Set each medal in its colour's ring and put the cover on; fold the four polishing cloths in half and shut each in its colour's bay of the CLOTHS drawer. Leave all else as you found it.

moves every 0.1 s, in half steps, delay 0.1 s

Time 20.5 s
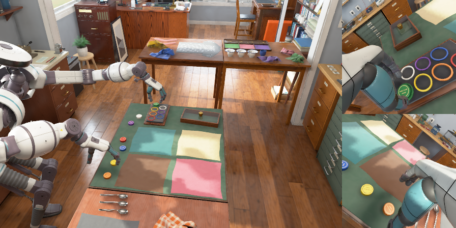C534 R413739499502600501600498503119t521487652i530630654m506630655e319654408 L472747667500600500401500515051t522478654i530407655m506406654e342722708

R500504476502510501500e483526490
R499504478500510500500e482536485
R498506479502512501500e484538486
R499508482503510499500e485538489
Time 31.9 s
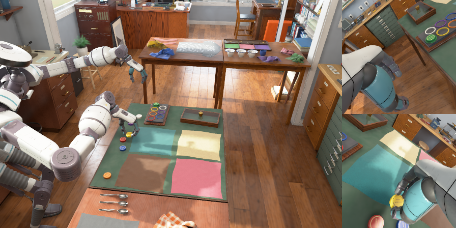C534 R438745570499600499599501484030t522530653i530581655m506580654e387707459 L435735719500600501401499515054t522479654i530405655m506404654e301711735

R534496599e543498594
R533498596e537496592
R535498595
R536502594
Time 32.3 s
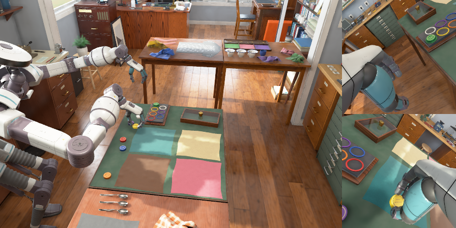C534 R445745590499600499599501484030t522530653i530581655m506580654e396707480 L434735719500600501401499515054t522479654i530405655m506404654e301711735

R537504592
R535502591e518496590
R536500594e516490591
R537500596e512490594
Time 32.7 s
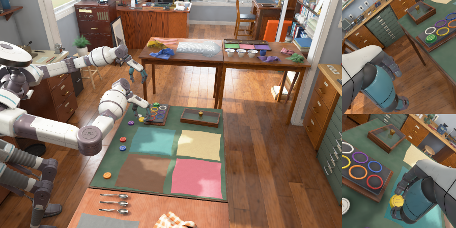C534 R453745610498600499599502484030t522530653i530581655m506580654e401707500 L435735719500600501401499515054t522479654i530405655m506404654e301711735

R536500598e508492598
R540496595e503488598
R541492593e499486598
R535492591e495484597
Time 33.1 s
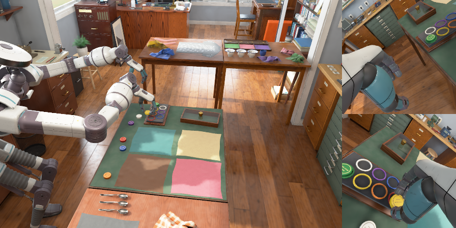C534 R461745630498600499599502484030t522530653i530581655m506580654e403705521 L435735719500600501401499515054t522479654i530405655m506404654e301711735

R529496590e491484593
R527498581e488486585
R526500569e486488575
R520508549
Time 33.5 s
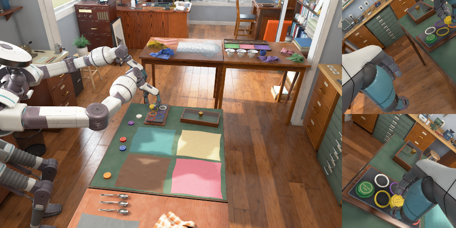C534 R467744648498600499599502484030t522530653i530581655m506580654e402701542 L434735719500600501401499515054t522479654i530405655m506404654e301711735

R513520530
R508530512
R505530502
R503522499
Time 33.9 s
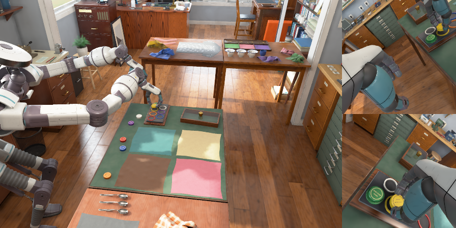C534 R470749654499600499599501484030t522530653i530581655m506580654e399702551 L434735719500600501401500515054t522479654i530405655m506404654e301711735

R501512498
hold
R500502500
hold
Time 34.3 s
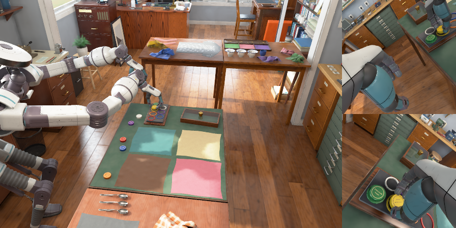C534 R470751654499600500599501484030t522530653i530581655m506580654e399704551 L434735719500600501401500515054t522479654i530405655m506404654e301711735

hold
R501502498
R502504496
R502508496
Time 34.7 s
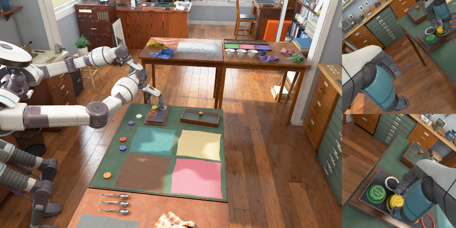C534 R470752654499600500599501484030t522530653i530581655m506580654e399704551 L434735719500600501401500515054t522479654i530405655m506404654e301711735

R503508499
hold
R500500500
hold
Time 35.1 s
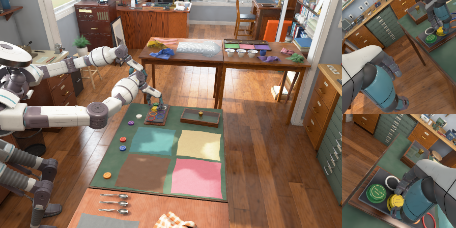C534 R471753653499600500599501484030t522530653i530581655m506580654e399705551 L435735719500600501401500515054t522479654i530405655m506404654e301711735

hold
R500502500
R497504501
hold
R500500500
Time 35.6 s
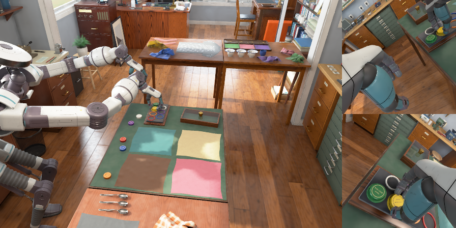C534 R470754653499600500599501484030t522530653i530581655m506580654e399705551 L434735719500600501401500515054t522479654i530405655m506404654e301711735

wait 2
Rt501509498i499493498m500498499
Rt500503500i500498500m500499500
Rt500499500i500501500m500501500
hold
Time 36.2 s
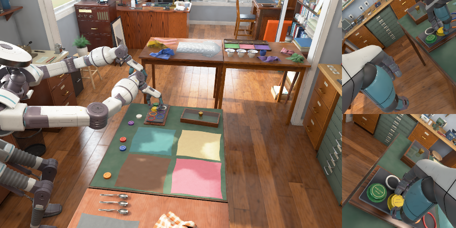C534 R470754653499600500599501484031t522529654i530582655m506580654e399705551 L434735719500600501401500515054t522479654i530405655m506404654e301711735

Ri500501500m500502500
Rt500499500i500501500
Rt500497500i500503500m500504500
Rt500494499i500508499m500508500
Rt500493499i500509499m500510500
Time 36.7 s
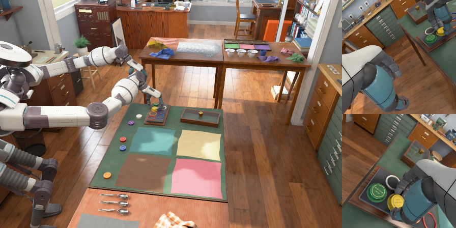C534 R470754653499600500599501484037t521527654i530584655m506583654e399705551 L434735719500600501401500515054t522479654i530405655m506404654e301711735

Rt500497500i500507500
hold
Rt500502500
Ri500503500
R502498501t500501500i500504500
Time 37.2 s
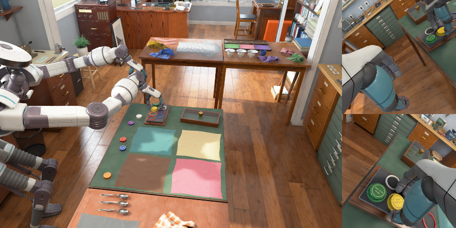C534 R470754653499600500599501484048t521523653i530590654m506592654e399705551 L434735719500600501401500515054t522479654i530405655m506404654e301711735

R502492501
R502484501
R500478500i500499500
R500474500e502478495
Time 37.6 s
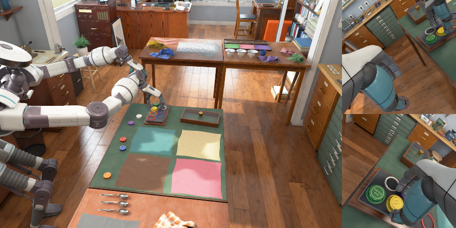C534 R471751654499600500599501484049t521524653i530594654m506592654e399704551 L435735719500600501401500515054t522479654i530405655m506404654e301711735

R500474500e502478495
R500482500e501490498
hold
R500500500
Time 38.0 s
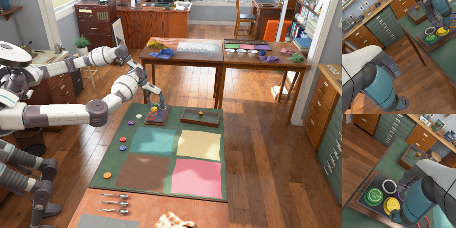C534 R470747653499600500599501484048t521524653i530592654m506592654e400701551 L434735719500600501401500515054t522479654i530405655m506404654e301711735

hold
R499498497t500498500i500502500m500502500
R496496489t500496500i500504500m500504500
R492492479
R487490466501500498500
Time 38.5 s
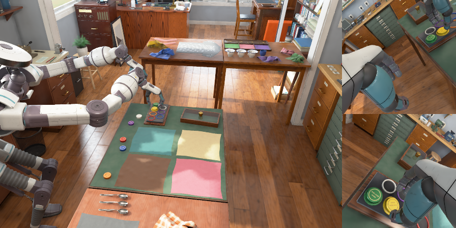C534 R470747653499600500599501484051t521522653i530594654m505594654e400701550 L434735719500600501401500515054t522479654i530405655m506404654e301711735

R484488453
R480492438e513504429
R477494426e511506417
R471500414e508510405
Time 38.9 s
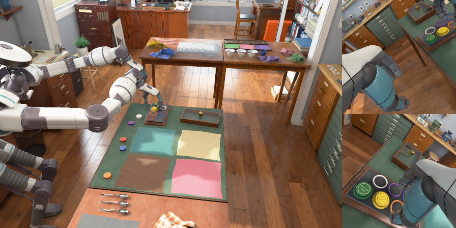C534 R467745643501600500599499484056t521520653i530596654m505596654e402702538 L434735719500600501401500515054t522479654i530405655m506404654e301711735

R470504407e505514399
R468504402e500514394
R469504400e495512395
R466502401e491512399
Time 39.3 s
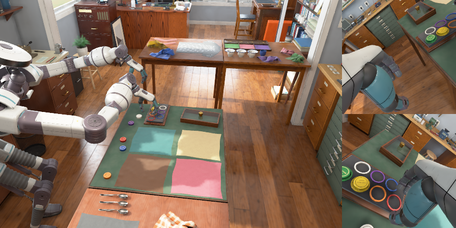C534 R461745625501600500599499484056t521520653i530596654m505596654e403705517 L434735719500600501401500515054t522479654i530405655m506404654e301711735

R463502399e487510399
R460502400e482506399
R460500400e478504400
R461502398e473506400
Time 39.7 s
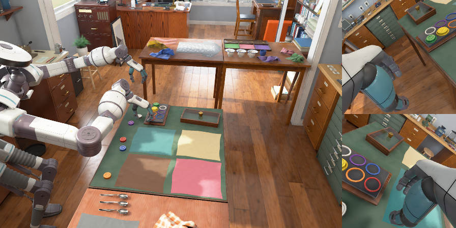C534 R453745604501600500599499484056t521520653i530596654m505596654e401707496 L434735719500600500401500515054t522479654i530405655m506404654e301711735

R462504397e468504397
R466504396e463500397
R471502399e460496400
R471502401e456494403
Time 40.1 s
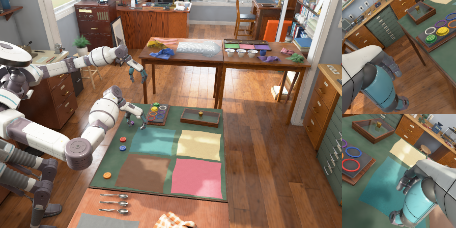C534 R445745582501600500599499484056t521520653i530596654m505596654e394708474 L435735719500600500401500515054t522479654i530405655m506404654e301711735

R468500402e451494405
R466500401e446492407
R464502400e440490406
R464502400e435484406
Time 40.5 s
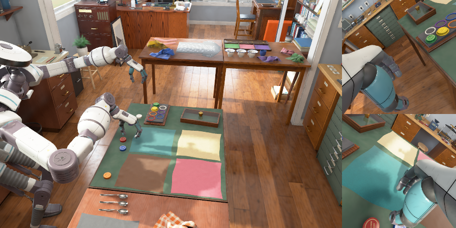C534 R438745562501600500599499484056t521520653i530596654m505596654e384707454 L434735719500600500401500515054t522479654i530405655m506404654e301711735

R464504402
R464504402
R465504403
R468504402
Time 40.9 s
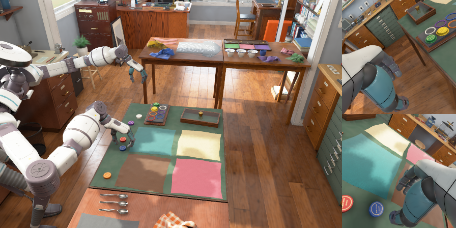C534 R430746541501600500599499484056t521520653i530596654m505596654e369704435 L434735719500600500401500515054t522479654i530405655m506404654e301711735

R469504400e407468420
R466502401e400462421
R463502404e396460428
R464502406
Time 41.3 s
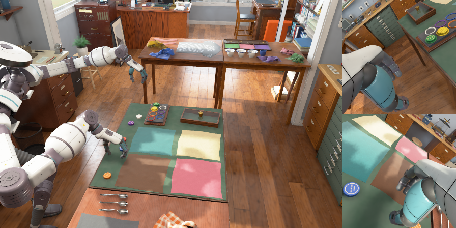C534 R423747520501600500599499484056t521520653i530596654m505596654e349698418 L435735719500600500401500515054t522479654i530405655m506404654e301711735

R467504413
R476516432
R482530452
R491542472
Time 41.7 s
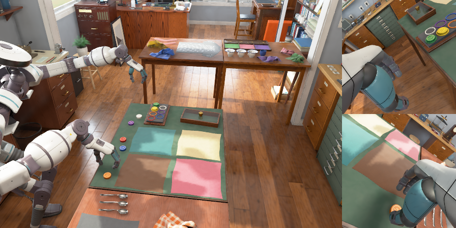C534 R417748502501600500599499484056t521520653i530596654m505596654e329690407 L434734719500600501401500515054t522479654i530405655m506404654e301711735

R498544486
R502540496
R500532500
R500522500
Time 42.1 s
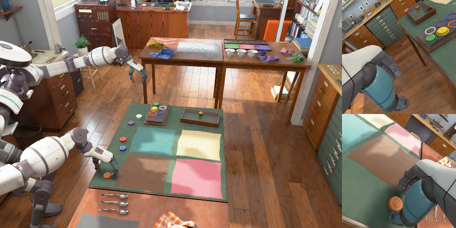C534 R416757498500600500599500484056t521520653i530596654m505596654e325690406 L434735719500600501401500515054t522479654i530405655m506404654e301711735

R500512500
hold
hold
hold
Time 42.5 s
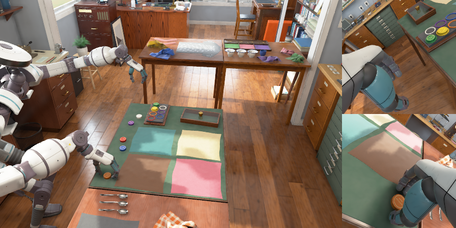C534 R415760499500600500599500484056t521520653i530596654m505596654e326691406 L434735719500600501401500515054t522479654i530405655m506404654e301711735

R501502498
R503502499
R503502499
hold
hold
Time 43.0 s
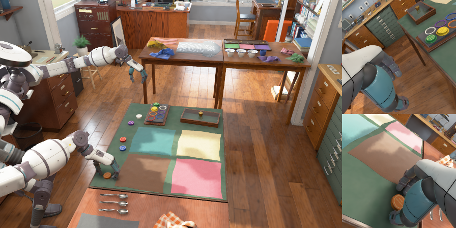C534 R416760498500600500599500484056t521520653i530596654m505596654e326691406 L434735719500600501401500515054t522479654i530405655m506404654e301711735

Rt500503500i500499500m500499500
Rt500506500i500495500m500495500
hold
Rt500505500i500495500m500495500
Rt500504500i500495500m500495500
hold
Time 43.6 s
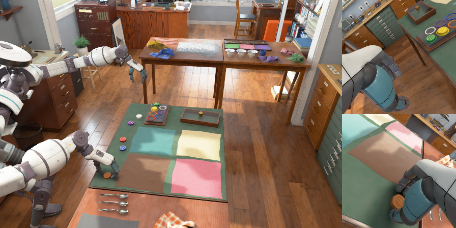C534 R416760498500600500599500484045t521526653i530591654m506591654e326691406 L434735719500600501401500515054t522479654i530405655m506404654e301711735

Rt500503500i500496500m500496500
Rt500504500i500496500m500496500
Ri500496500m500496500
Rt500504500i500496500m500496500
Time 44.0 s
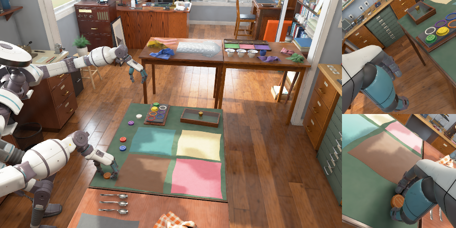C534 R416760498500600500599500484037t522529653i530586654m506586654e326691406 L434735719500600501401500515054t522479654i530405655m506404654e301711735

Rt500499500i500496500m500496500
Ri500496500m501500500
Rt500503500i500499500
Rt500509498i500498499m500499499
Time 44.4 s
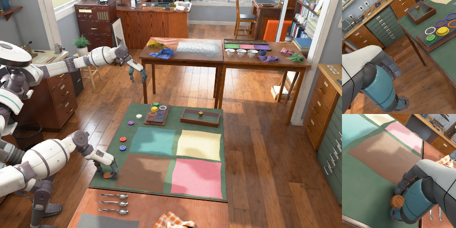C534 R416760498500600500599500484033t522529653i530582655m506584654e326691406 L434735719500600501401500515054t522479654i530405655m506404654e301711735

Rt501513498i500496499m500497499
Rt501509498i500496499
Ri500495499
R500498500
R500492500
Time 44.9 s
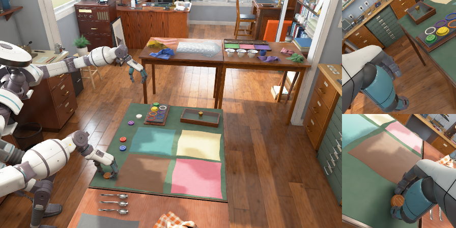C534 R416760498500600500599500484030t522532653i530582655m506584654e326691406 L434735719500600501401500515054t522479654i530405655m506404654e301711735

R501484503
R500470504500498500500
R500460509
R503450517
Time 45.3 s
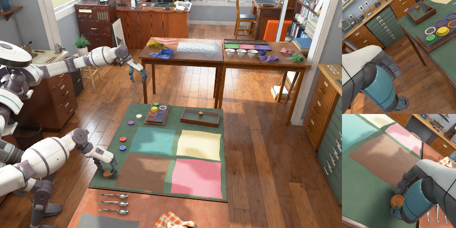C534 R416756499500600500599500485030t522532653i530582655m506584654e326691406 L435735719500600501401500515054t522479654i530405655m506404654e301711735

R509448528t500510498i499494498m500496499
R519458544t500511498i499493498m500495499
R529470562e576518535
R536486580
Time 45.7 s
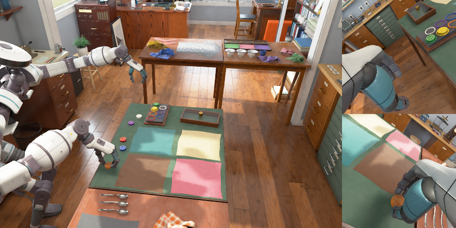C534 R419746506500600500599500485030t521532653i530582654m506583654e331692408 L434734719500600501401500515054t522479654i530405655m506404654e301711735

R540494591
R537500596
R532500598500500500500
R531500600e594528578
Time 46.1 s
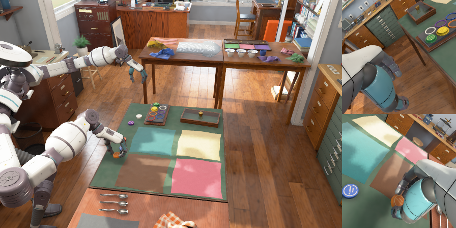C534 R426745525500600500599500485030t521532653i530582654m506583655e352698420 L435735719500600501401499515054t522479654i530405655m506404654e301711735

R532500598e587522579
R533498596e580518580
R532496594e574516582
R533494592e569514584
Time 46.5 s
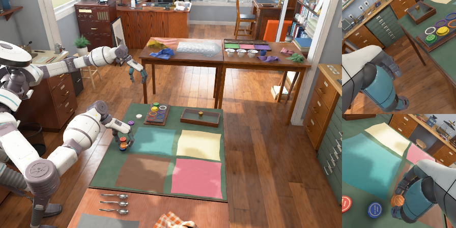C534 R433745545499600500599501485030t521532653i530582654m506583655e371704437 L435735719500600501401499515054t522479654i530405655m506404654e301711735

R533494592e564512586
R536496594e559510588
R538498594e555508591
R535500597e551506591
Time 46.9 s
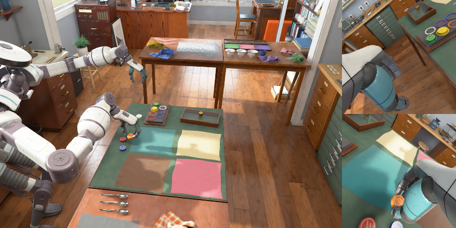C534 R441745565499600500599501485030t521532653i530582654m506583655e384706455 L434735719500600501401500515054t522479654i530405655m506404654e301711735

R532498598e546502591
R532496598
R532496598
R534498599
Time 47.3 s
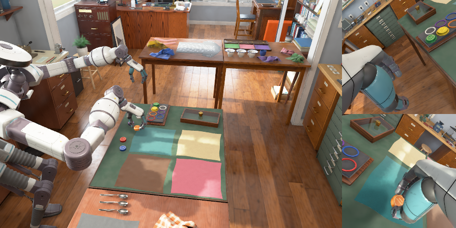C534 R448744585499600500599501485030t521532653i530582654m506583655e395707475 L434735719500600501401499515054t522479654i530405655m506404654e301711735

R538500599e528494597
R537502596e524494597
R535502595e518494594
R535500597e515492597
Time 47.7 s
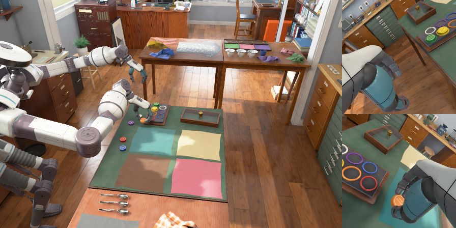C534 R455745606499600500599501485030t521532653i530582654m506583655e401706496 L435735719500600501401499515054t522479654i530405655m506404654e301711735

R538496599e511488600
R536496595e506490597
R534496588e502488591
R530496578e499488583
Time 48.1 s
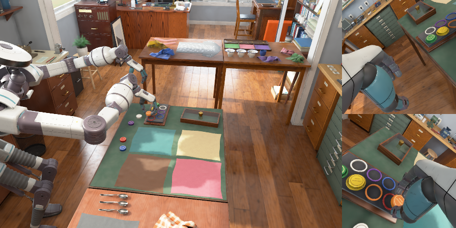C534 R463744626499600499599501485030t521532653i530582654m506583655e403704518 L435735719500600501401499515054t522479654i530405655m506404654e301711735

R525500566e496492571
R518512548e495500550
R513524530
R505530513
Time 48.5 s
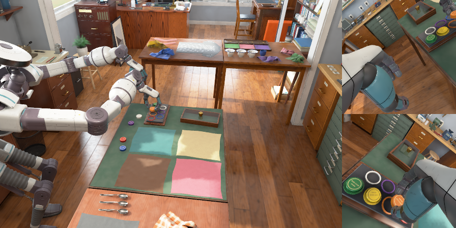C534 R468745639499600500599501485030t521532653i530582654m506583655e403702534 L434735719500600501401500515054t522479654i530405655m506404654e301711735

R500530504
R500522500
R503514499
hold
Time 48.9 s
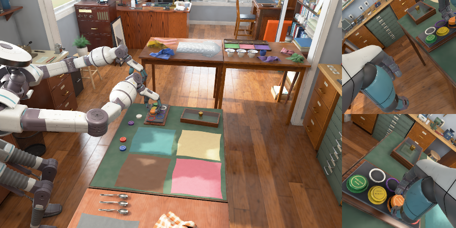C534 R468751640500600500599500485030t521532653i530582654m506583655e402706535 L435735719500600501401500515054t522479654i530405655m506404654e301711735

hold
hold
R499502497
R500506496
R500510496
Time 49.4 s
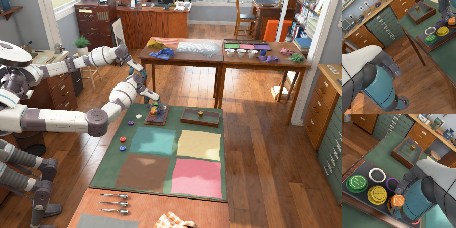C534 R468752640500600500599500485030t521532653i530582654m506583655e402706535 L434735719500600501401500515054t522479654i530405655m506404654e301711735

R499508497
R498506499
hold
hold
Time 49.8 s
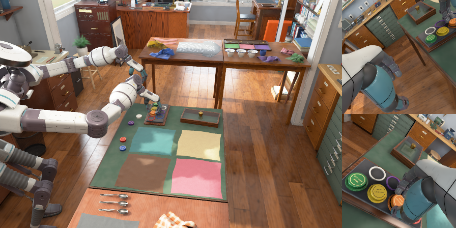C534 R468753640500600500599500485030t521532653i530582654m506583655e402707535 L434735719500600501401500515054t522479654i530405655m506404654e301711735

hold
R500500500
R497502501
hold
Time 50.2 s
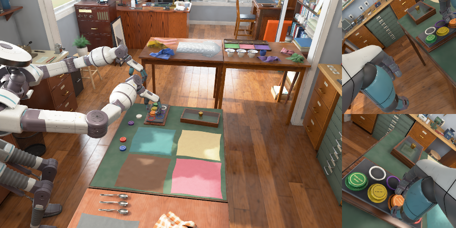C534 R468754640500600500599500485030t521532653i530582654m506583655e402707535 L434735719500600501401500515054t522479654i530405655m506404654e301711735

hold
R500500500
hold
Rt501508498i500496499
Rt500503500i500498500m500499500
Rt500499500i500501500m500501500
hold
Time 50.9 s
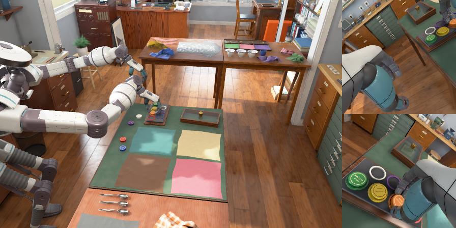C534 R468754640500600500599500485031t521531654i530582654m506583655e402708535 L434735719500600501401500515054t522479654i530405655m506404654e301711735

Ri500501500m500502500
Rt500499500i500501500
Rt500497500i500503500m500504500
Rt500493500i500507500m500507500
Rt500493500i500508500m500507500
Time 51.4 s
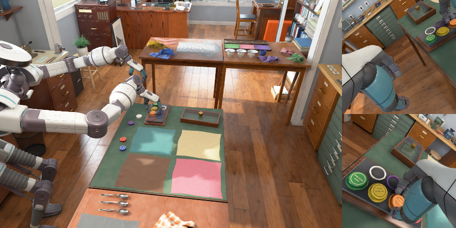C534 R468754640500600500599500485036t521529653i530585654m506586655e402708535 L434735719500600501401500515054t522479654i530405655m506404654e301711735

Rt500496500
hold
hold
hold
R500498500
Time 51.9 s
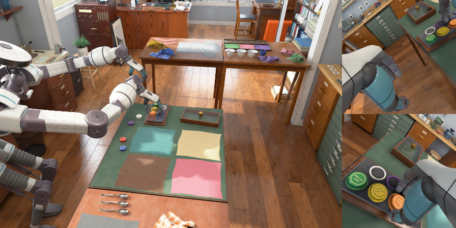C534 R468754640500600500599500485048t521524653i530591654m506592655e402708535 L434735719500600501401500515054t522479654i530405655m506404654e301711735

R500494500
R500486500
R500480500
R500474500e504480500
